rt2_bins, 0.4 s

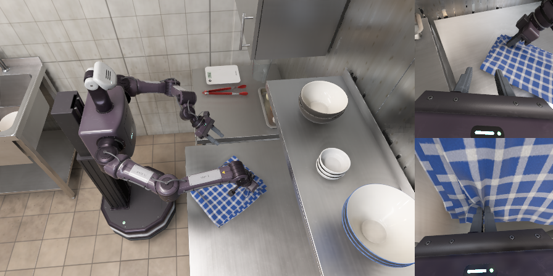R 709 -272 869, 32 27 -91, -64 76 0, 3. L 572 -63 983, 72 -41 -56, -50 -87 0, 44. Camera 463 -913 2172, 3 59 -81, 100 -8 -2

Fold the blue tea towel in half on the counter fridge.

0 126 129 132 128 128 128 241 128 128 128 128 128 128 152
